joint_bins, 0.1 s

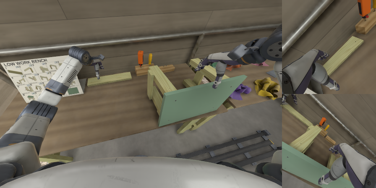R joints 48 64 -14 129 75 -99 32, 448 -290 344, 0 0 -100, 97 26 0, 96, tips 15 -12 123, 21 104 125, 4 106 125, -13 107 122, -28 104 102. L joints 52 37 -36 81 40 -77 24, 689 304 172, -1 -1 -100, -100 -3 1, 96, tips 15 12 123, 21 -106 124, 4 -106 125, -13 -107 121, -28 -105 102. Torso joints 685. Base. Head 0 52. Camera 126 0 629, 62 0 -79, 0 -100 0

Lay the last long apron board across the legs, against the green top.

128 128 127 127 127 128 128 255 128 128 128 128 128 128 128 128 128 128 128 128 128 128 128 134 117 125 104 118 136 131 255 128 128 128 128 128 128 128 128 128 128 128 128 128 128 128 128 128 128 128 128 128
